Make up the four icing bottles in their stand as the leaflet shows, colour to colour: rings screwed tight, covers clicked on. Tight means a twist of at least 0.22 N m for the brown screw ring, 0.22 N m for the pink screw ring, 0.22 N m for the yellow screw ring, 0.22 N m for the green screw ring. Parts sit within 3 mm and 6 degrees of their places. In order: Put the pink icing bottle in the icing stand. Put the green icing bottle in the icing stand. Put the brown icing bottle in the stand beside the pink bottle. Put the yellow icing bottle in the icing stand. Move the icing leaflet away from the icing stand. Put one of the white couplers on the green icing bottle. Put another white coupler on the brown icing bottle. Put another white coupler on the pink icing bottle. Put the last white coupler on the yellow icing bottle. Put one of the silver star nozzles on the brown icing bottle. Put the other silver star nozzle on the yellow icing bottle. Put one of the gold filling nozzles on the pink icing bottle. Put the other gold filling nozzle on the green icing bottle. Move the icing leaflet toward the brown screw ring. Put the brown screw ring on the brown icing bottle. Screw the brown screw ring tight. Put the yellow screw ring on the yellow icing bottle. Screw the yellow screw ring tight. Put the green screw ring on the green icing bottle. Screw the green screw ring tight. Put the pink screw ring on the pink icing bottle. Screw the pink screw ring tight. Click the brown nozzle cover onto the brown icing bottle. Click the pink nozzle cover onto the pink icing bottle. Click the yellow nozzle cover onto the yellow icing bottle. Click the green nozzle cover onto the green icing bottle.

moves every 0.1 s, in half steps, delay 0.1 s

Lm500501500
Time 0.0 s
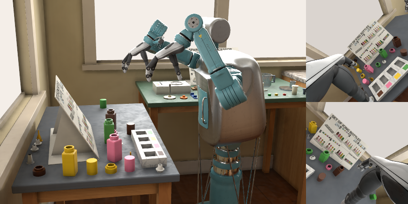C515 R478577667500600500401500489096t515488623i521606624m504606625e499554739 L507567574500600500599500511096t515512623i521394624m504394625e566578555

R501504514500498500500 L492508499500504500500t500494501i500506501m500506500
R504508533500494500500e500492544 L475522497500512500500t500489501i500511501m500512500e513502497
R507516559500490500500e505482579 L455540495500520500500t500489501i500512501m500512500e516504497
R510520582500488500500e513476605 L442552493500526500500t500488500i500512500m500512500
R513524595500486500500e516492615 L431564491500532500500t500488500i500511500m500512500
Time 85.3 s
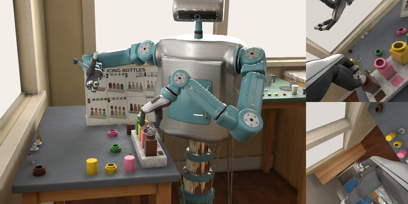C515 R438559560509437423509577437096t515488623i521606624m504606625e423572683 L495615562499600500599501516009t515464624i521439625m504443625e578603541

R443574490533534391500e501520482
R460590499536536391500e499518483
R473596511537538390500e501520482
R479588525536544386500e503524485
R479570538532552387500e504526486
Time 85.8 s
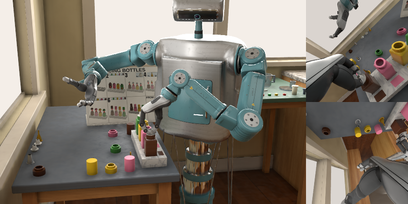C515 R423586561435503424567550445096t515488623i521606624m504606625e423578678 L495615562499600500599501516009t515464624i521439625m504443625e578603542

R479546548524558393500e507528489
R484528554520560401500e509530492
R493520558517558409500e510528497
R499514560516554418500e512526498
R507512559516550425500e511526501
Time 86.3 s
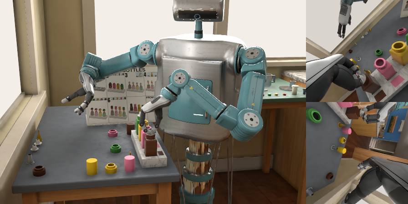C515 R420597575439570463557506418096t515488623i521606624m504606625e426585677 L495615562499600500599501516009t515464624i521439625m504443625e578603542

R513506557516544433500e511522501
R514504553516540441500e510520500
R516500549515536449500e508516501
R514498543514530457500e507514502
R512498537512524464500e507512502
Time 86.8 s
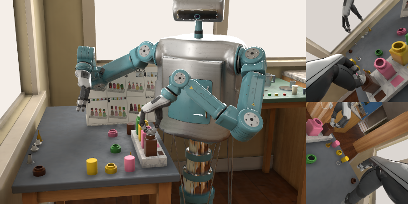C515 R426599591480598491522496403096t515488623i521606624m504606625e428591678 L495615562499600500599501516009t515464624i521439625m504443625e578603542

R511498530510520471500e506510501
R509498524508514481500e504506502
R505498516506508488500e503504503
R503500507503504495500
hold
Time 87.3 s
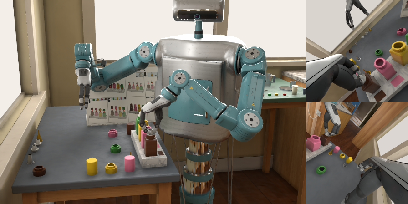C515 R429598598500600500508500400096t515488623i521606624m504606625e430592678 L495615562499600500599501516009t515464624i521439625m504443625e578603542

hold
R499498498500500500500
hold
R492504499t500504501i500495501m500495500 Lt500495498i500503499m500502499
R476514496500496503500t500510501i500490501m500489500 Lt500499500i500501500m500501500
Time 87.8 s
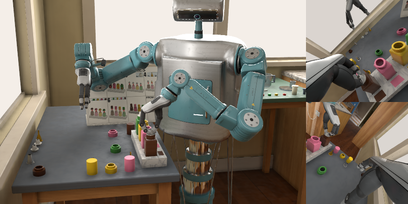C515 R429598597500600500508500400096t515488623i521605624m504606625e430592678 L495615562499600500599501516009t515464624i521439625m504443625e578603542

R458524493499494508500t500511501i500488501m500488500 L500500500500502500500t500501500i500499500m500499500
R439534488499492511500t500513500i500488500m500488500 Lt500502500i500498500m500498500
R425544486499490514500t500512500i500489500m500488500 L500500500500502500500t500502500i500498500m500497500
R417548487497490515500t500512500i500489500m500488500 L500498500t500503500i500497500m500497500
R416550488497488515500t500512500i500489500m500488500 L500490500t500508500i500492500m500490500
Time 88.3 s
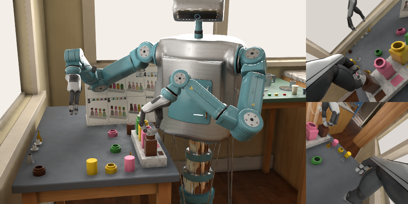C515 R413607595491600499515500401065t515507624i521586626m504587625e430593678 L495615562499600500599501515014t515467624i521436625m504440625e578603541

R415550487498488517500t500511500i500489500m500488500 L502476499t500508500m500490500
R415550484497490518500t500510500i500489500m500489500 L511466491500498500500i500496500
R416550483495490517500t500508500i500494500m500495500 L528466477499496498500t500503500i499500500
R421552485495488517500t500503500i500496500m500496500 L547470462499494498500i500501500
R425554486495488517500t500503500 L562474450500492500500i500501500
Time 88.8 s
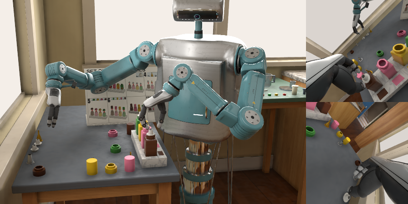C515 R390621591478597494525500403035t515522625i521571626m504572625e429594671 L499607559499600500599501517030t515475624i521430625m504430625e580599538

R436554490496490514500t500502499i500496499 L575476440502490499500
R450552492496492511500t500501500i500499500 L581480435502490499500
R467546494498494510500t500501500 L584484435500490500500
R485538497498496507500 L586486438499490498500
R496524498 L587490442500490497500
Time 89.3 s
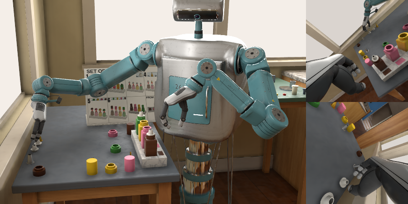C515 R376634588469594489533500406031t515524624i521569626m504570625e430597664 L520602542499600500597501526031t515476624i521430625m504430625e604596534

R497510500 L589492448500490500500
L592492451500490500500
L597492458499490498500
L599494463500490497500
L601498469502490499500
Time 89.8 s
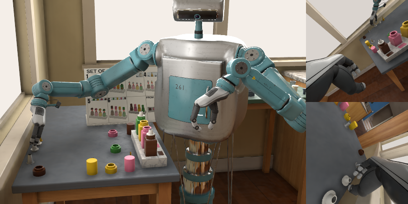C515 R375636588468594488534500406031t515524624i521569626m504570625e430597664 L545600529499600500594501534030t515476624i521430625m504430625e633589540

L596500476500490500500e615434559
L585500485499490498500e595442560
L574498489e558484556
R500502500 L576500490502494499500e532532559
L590502487502490499500
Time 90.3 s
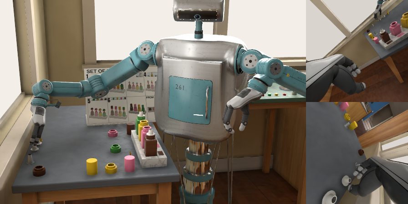C515 R375636588468594488533500406031t515524624i521569626m504570625e430597664 L569599524499600499591501541031t515476624i521430625m504430625e654582556

L595502487502490499500
L588500488500490497500
L572502491500492497500
L553504493500494497500
L535504495
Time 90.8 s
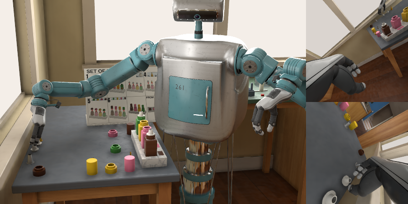C515 R375637588468594488533500406031t515524624i521569626m504570625e430597664 L591599521499600499588501548031t515476624i521430625m504430625e655594569

L516502497502498499500
hold
hold
R500512497501500502500
R502526496500500503500
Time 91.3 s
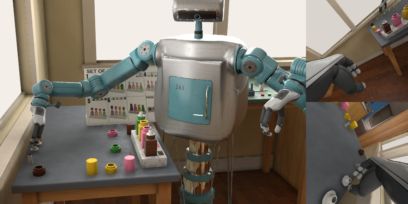C515 R375637588468594489533500406031t515524624i521569626m504570625e430598664 L594599520500600500587500549031t515476624i521430625m504430625e655595570

R502528499
R500520500
R500510500
hold
hold
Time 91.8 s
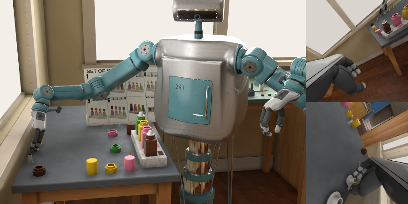C515 R376642588467594488533500406031t515524624i521569626m504570625e431599664 L594599520500600500587500549031t515476624i521430625m504430625e655595570

hold
Rt500505500i500494500m500495500
R498502501
R498504501i500494500m500495500
Rt500504500i500494500m500495500
R500502500t500504500i500494500m500495500
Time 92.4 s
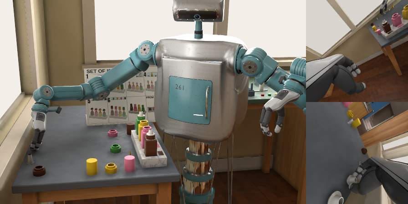C515 R375642588467594488533500406019t515529624i521562626m504564625e431599664 L594599520500600500587500549031t515476624i521430625m504430625e655595570

R500502500t500504500i500493500m500495500
Rt500499500i500498500m500495500
Ri500499499m500495500
Rm500494500
Rm500494500
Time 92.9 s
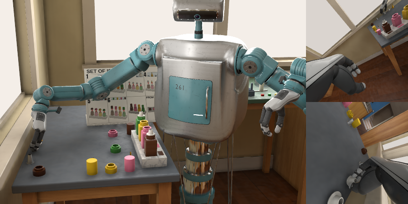C515 R375642588467594488533500406013t515529625i521559626m504555626e431599664 L594599520500600500587500549031t515476624i521430625m504430625e655595570

Rt500503500i500498500m500500499
Rt500507499i500495499m500500499
Rt501512497i500492497m500499498
Rt501514496i499490497m500497499
Rt502513496i499490496m500497499
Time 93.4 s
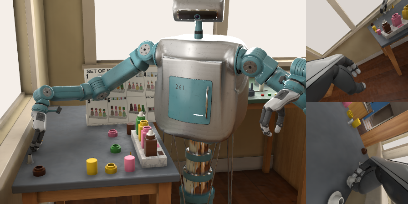C515 R375642588467594488533500406009t514532624i521559626m504553624e431599664 L594599520500600500587500549031t515476624i521430625m504430625e655595570

Rt502513496i499488496m500497499
hold
R499500498
R500482500500498500500
R502460499500494500500
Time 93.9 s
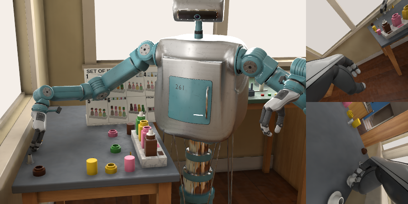C515 R375641588467594488534500406008t514532624i522559626m504552624e431599664 L594599520500600500587500549031t515476624i521430625m504430625e655595570

R512438498500486500500
R526430497500478500500
R543432499500474500500
R558442499502472499500
R574454499502472499500
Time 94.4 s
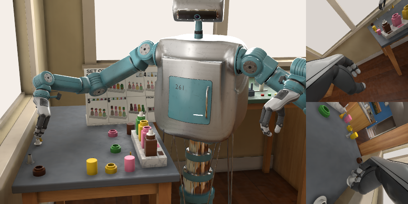C515 R384624587470594482552501414008t514532624i522559626m504552624e428594667 L594599520500600500587500549031t515476624i521430625m504430625e655595570

R587462496499470498500t503512496i499487495
R597470496499468498500
R603476497500466497500
R607484496500466497500
R607486496500466497500
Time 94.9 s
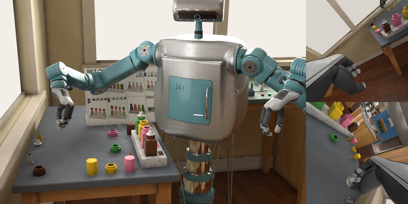C515 R410616586476594474574500433008t515532624i522559626m504552624e429595672 L594599520500600500587500549031t515476624i521430625m504430625e655595570

R607486493500466497500e508514491
R607486493502464499500t502513496i499489496e507516484
R607484493500464500500 L500500500
R609484494499466498500
R606482494500466497500
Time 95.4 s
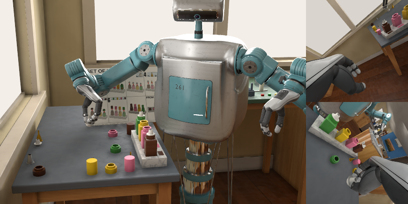C515 R440612584485594468592501460008t515532624i522559626m504552624e431598668 L594599520500600500587500549031t515476624i521430625m504430625e655595570

R606482494500466497500
R606482491500466497500
R606482491502466499500
R605484493500466500500
R605488493499466498500t502512497i498490496
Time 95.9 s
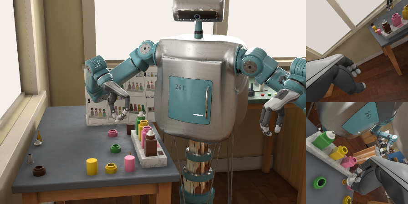C515 R469607583496594466600501490008t515532624i522559626m504552624e433601653 L594599520500600500587500549031t515476624i521430625m504430625e655595570

R597492493500468497500t502513496i498489496e527518432
R586498495500472497500t502511497i499490496
R566510496500478500500
R546520496500482500500
R524522498
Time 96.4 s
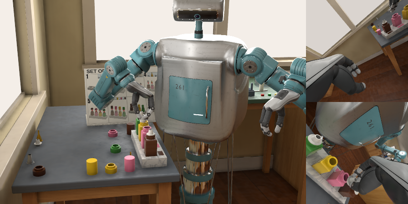C515 R490609581504594466599501515008t515532624i522559626m504552624e439605640 L594599520500600500587500549031t515476624i521430625m504430625e655595570

R509520498
R501512502
hold
R500500500500498500500
R499500498
